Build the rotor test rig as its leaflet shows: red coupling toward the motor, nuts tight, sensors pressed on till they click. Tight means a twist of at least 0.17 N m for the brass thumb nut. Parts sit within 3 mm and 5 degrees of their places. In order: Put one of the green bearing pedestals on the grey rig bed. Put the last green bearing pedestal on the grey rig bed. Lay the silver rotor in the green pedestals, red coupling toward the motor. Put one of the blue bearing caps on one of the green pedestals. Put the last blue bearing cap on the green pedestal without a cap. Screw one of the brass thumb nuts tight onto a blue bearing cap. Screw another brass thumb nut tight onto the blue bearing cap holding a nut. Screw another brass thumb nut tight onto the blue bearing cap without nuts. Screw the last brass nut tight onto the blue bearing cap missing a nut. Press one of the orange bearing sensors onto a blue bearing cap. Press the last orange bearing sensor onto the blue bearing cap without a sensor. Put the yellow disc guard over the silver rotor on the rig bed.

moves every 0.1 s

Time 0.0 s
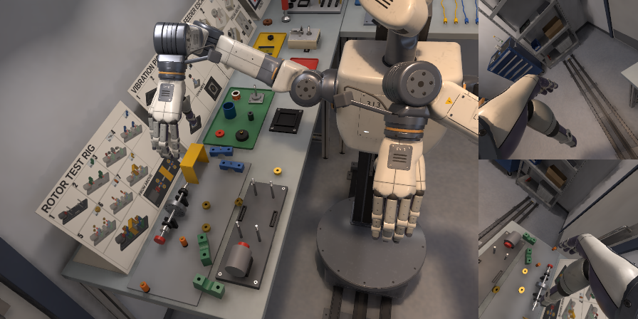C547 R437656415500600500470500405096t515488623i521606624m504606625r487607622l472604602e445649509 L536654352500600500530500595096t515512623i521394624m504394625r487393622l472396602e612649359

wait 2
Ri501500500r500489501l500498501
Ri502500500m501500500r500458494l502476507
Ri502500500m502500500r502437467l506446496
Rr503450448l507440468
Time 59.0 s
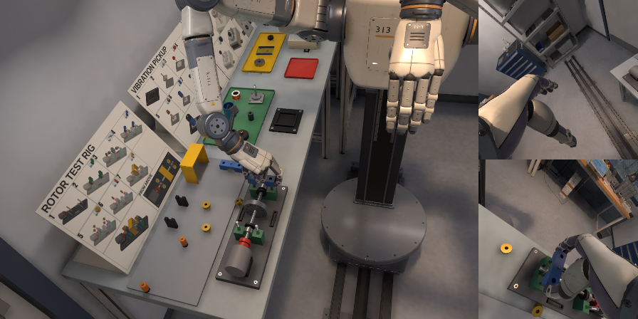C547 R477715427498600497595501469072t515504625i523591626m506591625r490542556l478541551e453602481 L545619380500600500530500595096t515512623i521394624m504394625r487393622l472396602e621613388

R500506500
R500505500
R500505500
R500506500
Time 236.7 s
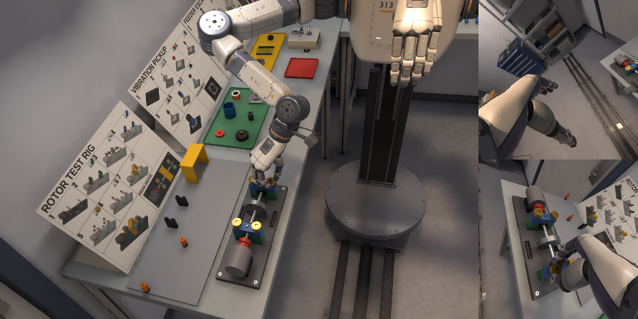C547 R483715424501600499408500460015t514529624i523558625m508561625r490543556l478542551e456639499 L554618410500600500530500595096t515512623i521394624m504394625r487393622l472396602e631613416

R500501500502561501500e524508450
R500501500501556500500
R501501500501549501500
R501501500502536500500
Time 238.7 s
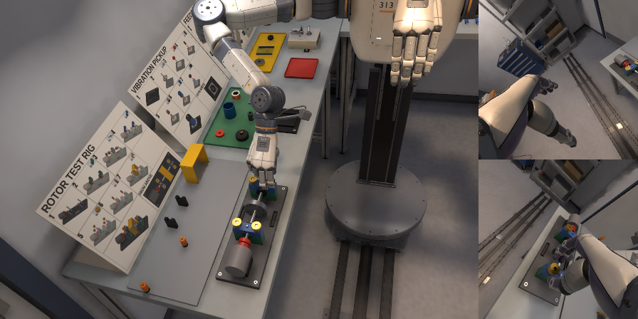C547 R484713425500600501479501402033t515522624i523571625m507571625r490541564l478540558e452637516 L554618410500600500530500595096t515512623i521394624m504394625r487393622l472396602e631613416

R498500499500462500500r500500502l501500501
R499500499500467499500
R499500499500469499500e500494502
R499500500499469500500
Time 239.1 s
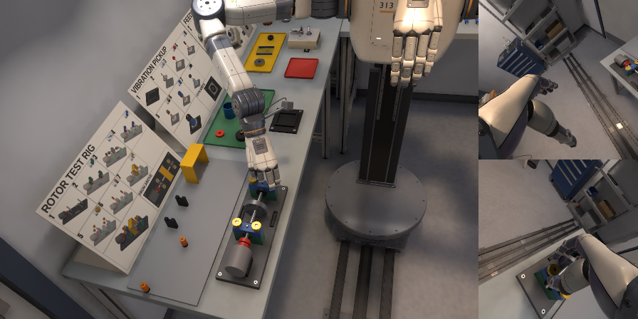C547 R484713425500600501525501403033t515522624i523571625m507571625r490541565l479540559e451635520 L554618410500600500530500595096t515512623i521394624m504394625r487393622l472396602e631613416

R499500500500470500500e500506497
R499500500500470500500
R499500500500469500500
R500500500500464500500
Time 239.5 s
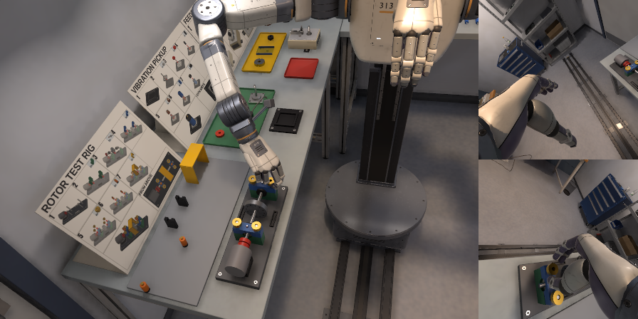C547 R483713425499600500562501422033t515522624i523571625m507571625r490541565l479540559e451638518 L554618410500600500530500595096t515512623i521394624m504394625r487393622l472396602e631613417

R501500500500458500500
R501500499500451500500
R500500499500446500500e511507457
R501501499500442500500
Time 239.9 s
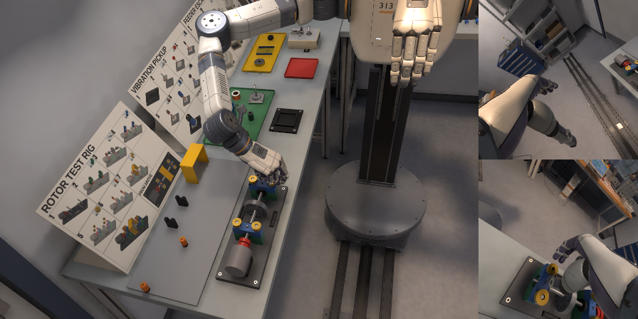C547 R483713425500600500598500479033t515522624i523571625m507571625r490541565l479540559e454642506 L554619410500600500530500595096t515512623i521394624m504394625r487393622l472396602e631613417

R501500499500440500500
R501501500501440500500e525504447
R500502500501441501500
R500503500501443501500e527499457
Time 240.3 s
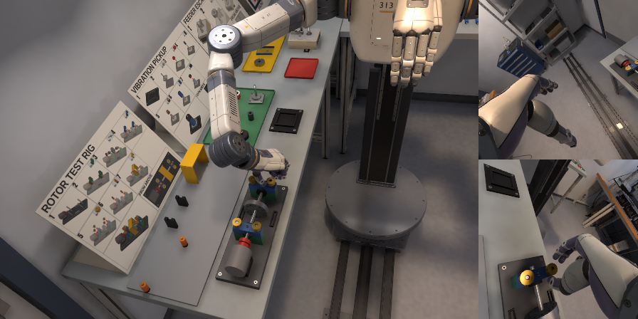C547 R484713425501600499582500558033t515522624i523571625m507571625r490541565l479540559e463644486 L554618410500600500530500595096t515512623i521394624m504394625r487393622l472396602e631613417

R499506500501450501500
R498505500500462502500
R499504501500478502500
hold
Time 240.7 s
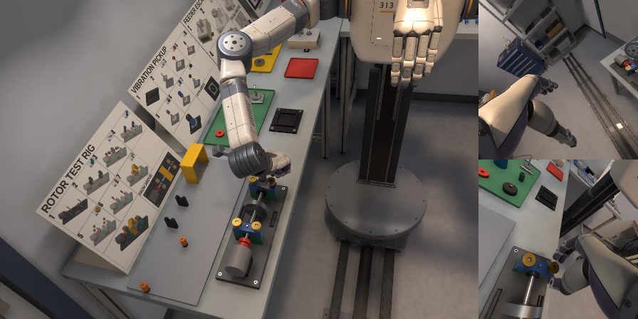C547 R484715425500600500549500587033t515522624i523571625m507571625r490541565l479540559e469644477 L554619409500600500530500595096t515512623i521394624m504394625r487393622l472396602e631613416

hold
R499500500
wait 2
R500501500t500505500i500495500m499496500
R500502500
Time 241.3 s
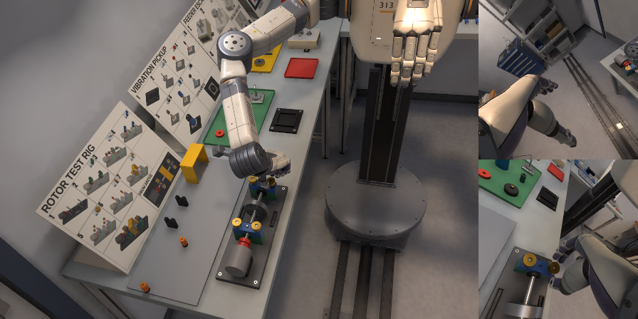C547 R483715425500600500549500587031t515523624i523570625m507570625r490541565l479540559e469644477 L554618409500600500530500595096t515512623i521394624m504394625r487393622l472396602e631613416

R500502500500502500500i500495500m500496500
R500502500500504500500t500504500i500495500m500496500
R500501500500507500500t500504500i500495500m500496500e498498503
R500501500500512500500t500504500i500497500m500496500
